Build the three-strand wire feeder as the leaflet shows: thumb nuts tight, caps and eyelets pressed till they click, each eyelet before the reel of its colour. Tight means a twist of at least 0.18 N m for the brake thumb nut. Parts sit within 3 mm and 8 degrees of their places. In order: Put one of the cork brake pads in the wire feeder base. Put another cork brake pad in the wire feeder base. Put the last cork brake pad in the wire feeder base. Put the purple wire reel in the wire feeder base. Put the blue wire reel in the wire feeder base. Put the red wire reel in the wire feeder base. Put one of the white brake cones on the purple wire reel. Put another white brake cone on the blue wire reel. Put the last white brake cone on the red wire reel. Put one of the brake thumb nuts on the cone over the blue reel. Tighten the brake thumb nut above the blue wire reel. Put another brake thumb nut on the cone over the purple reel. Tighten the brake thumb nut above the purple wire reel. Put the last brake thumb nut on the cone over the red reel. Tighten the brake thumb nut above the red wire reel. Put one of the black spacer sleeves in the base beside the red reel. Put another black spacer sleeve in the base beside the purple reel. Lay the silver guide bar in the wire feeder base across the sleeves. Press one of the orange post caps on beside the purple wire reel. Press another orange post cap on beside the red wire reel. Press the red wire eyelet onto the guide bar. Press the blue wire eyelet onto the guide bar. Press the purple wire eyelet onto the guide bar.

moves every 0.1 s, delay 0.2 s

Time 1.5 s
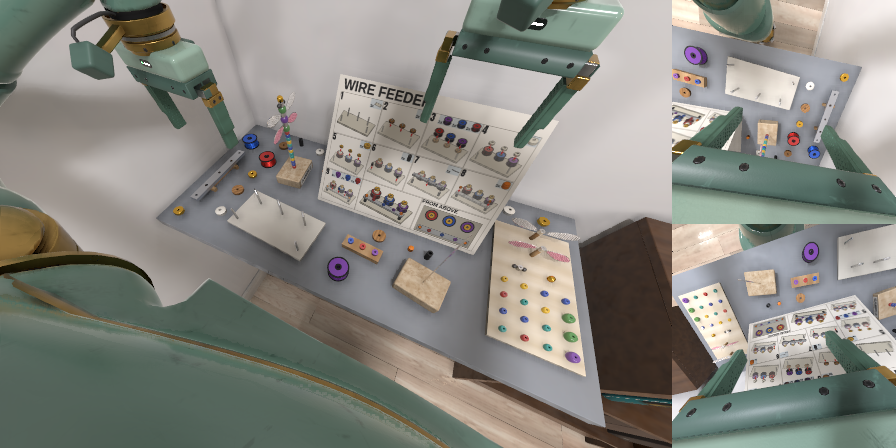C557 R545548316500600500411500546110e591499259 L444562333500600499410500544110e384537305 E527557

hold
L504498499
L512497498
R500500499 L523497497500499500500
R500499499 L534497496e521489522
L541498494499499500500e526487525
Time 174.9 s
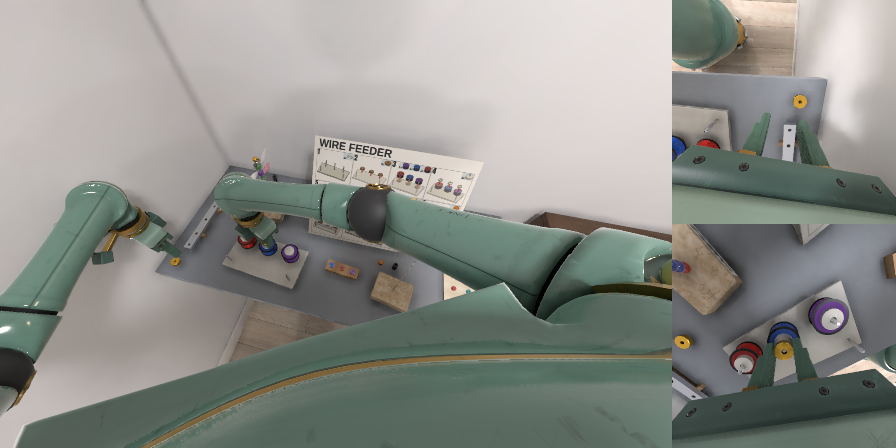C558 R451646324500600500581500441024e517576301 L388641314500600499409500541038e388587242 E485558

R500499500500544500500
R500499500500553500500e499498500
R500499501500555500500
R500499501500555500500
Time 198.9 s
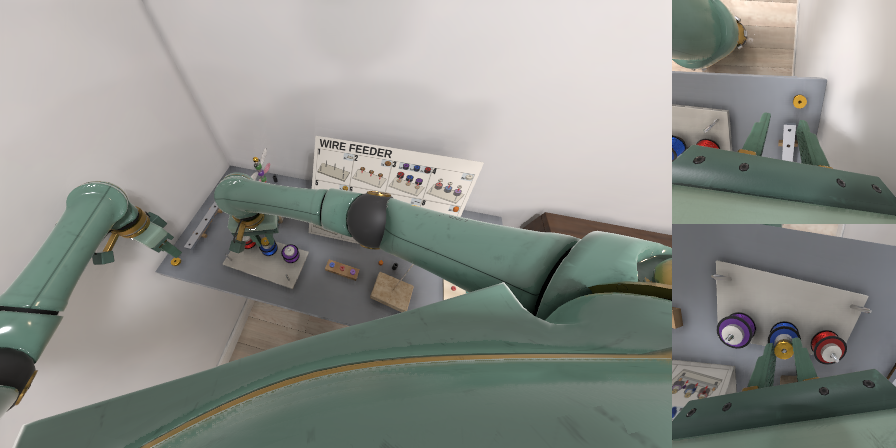C558 R450646323501600500400501501024e517578299 L388641314500600499409500541038e388587242 E485558

R501499501501552500515
R501499501501532500512
R501499500500511500500
hold
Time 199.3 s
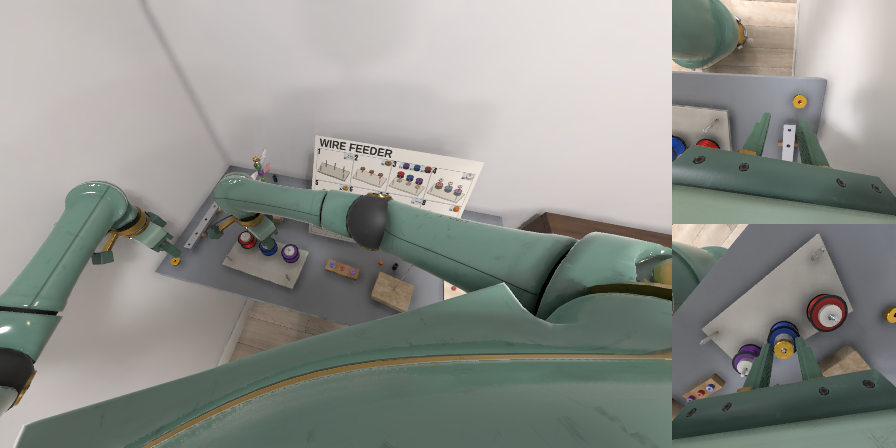C558 R450646324501600500429500570040e517579298 L388641314500600499409500541038e388587242 E485558

R500500500500496500500
R500500500500477500500
R500499500500456500500
R501499500500446500500
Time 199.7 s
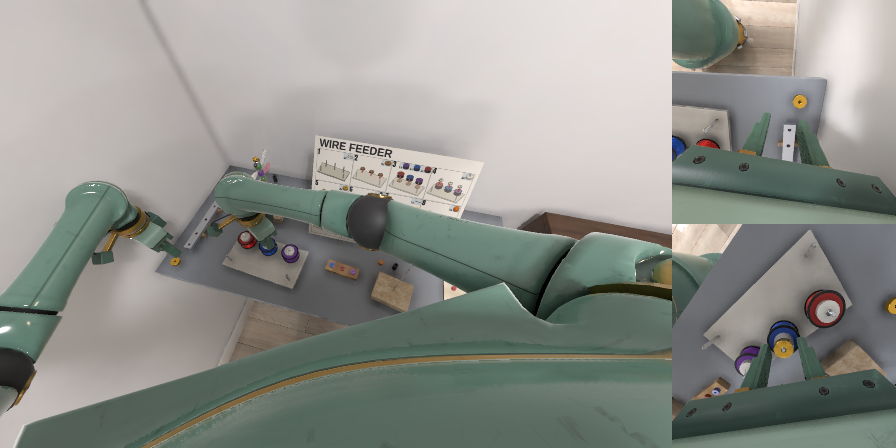C558 R450646324501600500427501568036e517579298 L388641314500600499409500541038e388587242 E485558

R501499500500445500500e502496504
R500500500500445500500
R500500500500446500500
R500500499500445500500
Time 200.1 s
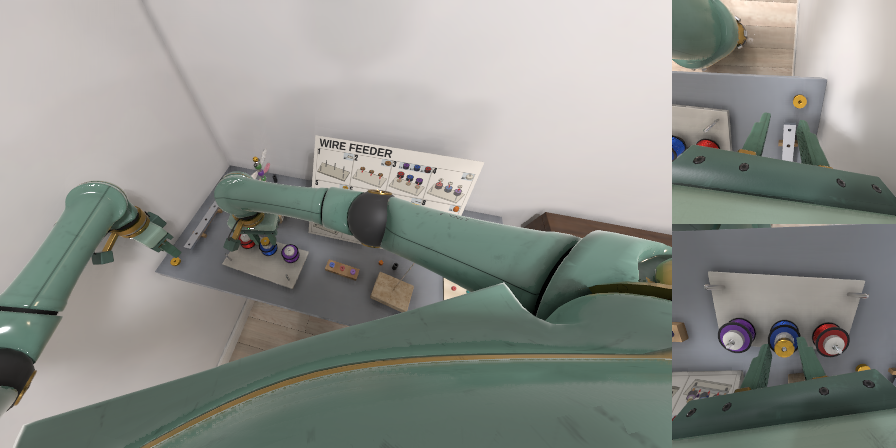C558 R450646323501600501400501496036e517578299 L388641314500600499409500541038e388587242 E485558

R500500500500445500500
R500500500500445500500
R500499499500445500500
R501499499500445500500
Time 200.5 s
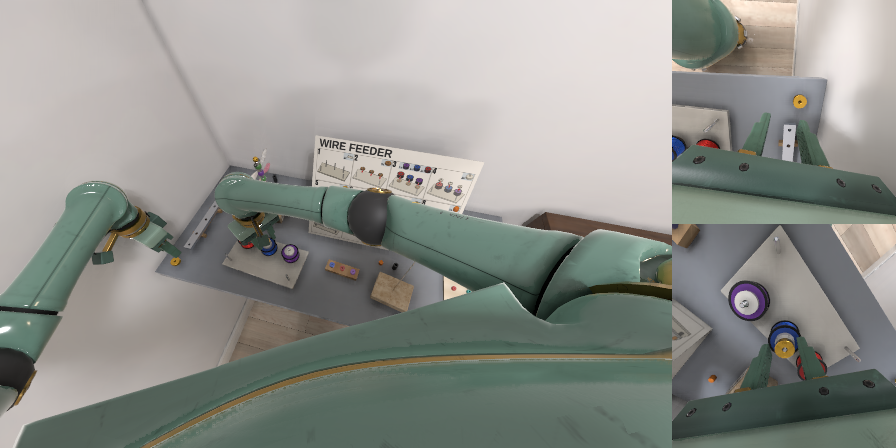C558 R450646323500600501435500424036e517578300 L388641314500600499409500541038e388587242 E485558

R501499500500445500500e500495503
R500499500500445500500
R500499500500445500500
R500500499500445500500
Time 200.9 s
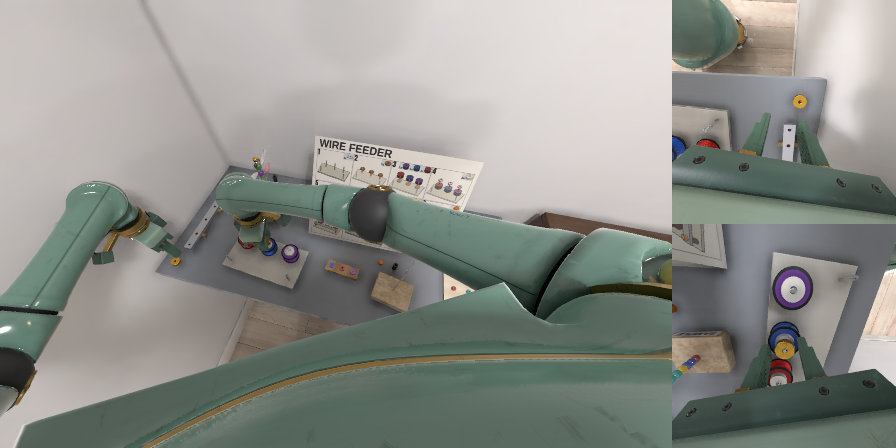C558 R451646323500600500513500401036e518577301 L388641314500600499409500541038e388587242 E485558

R500500499500449500500
R500500499500468500500
R500499500500489500500
R500499500
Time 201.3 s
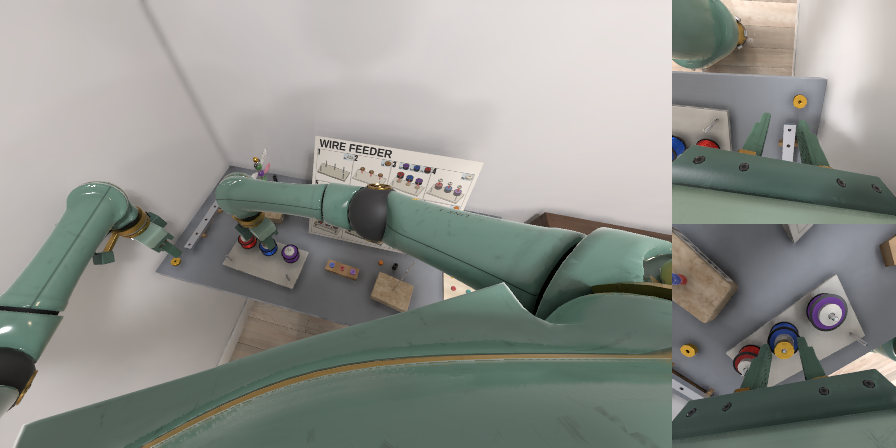C558 R451646324500600500578500438036e517576301 L388641314500600499409500541038e388587242 E485558

R500499500500501500464
hold
hold
hold
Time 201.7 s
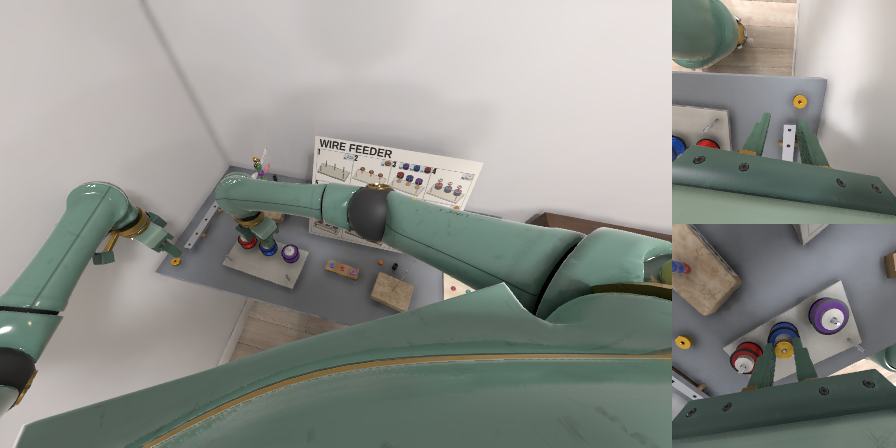C558 R451646324500600500580500441025e517576301 L388641314500600499409500541038e388587242 E485558

R500500500500504500500
R500500500500523500500
R500500499500543500500
R500499500500553500500e500500501
R500499500500555500500
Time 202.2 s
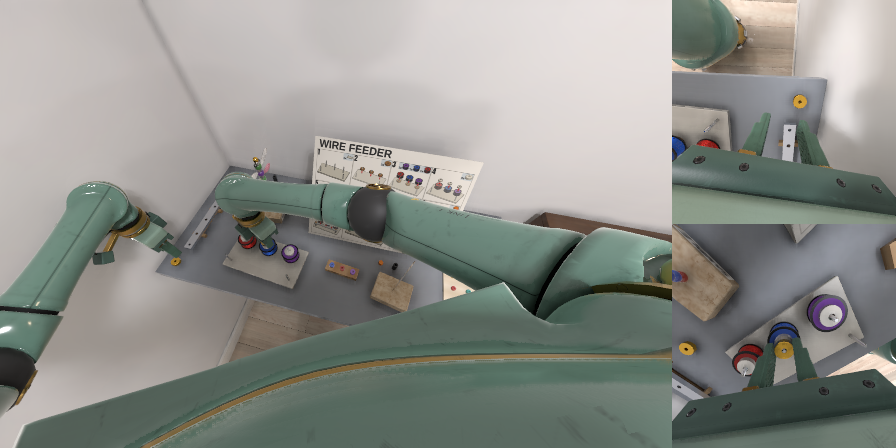C558 R451646324500600500571500429024e517576301 L388641314500600499409500541038e388587242 E485558

R500499500500555500500
R499499500500555500500
R499499500500555500500
R499499500500555500500
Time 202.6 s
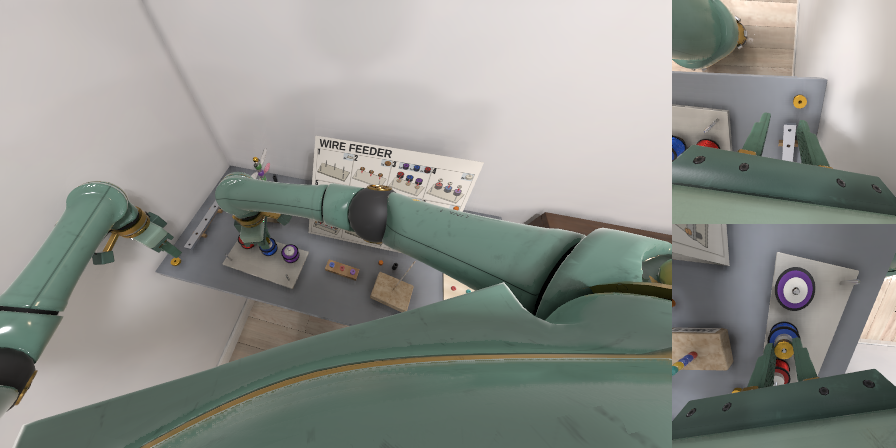C558 R451646323500600500498500400024e518577301 L388641314500600499409500541038e388587242 E485558

R500499501501555500500e500500501
R500499501501556500500
R500499501501556500500
R500499501501555500500
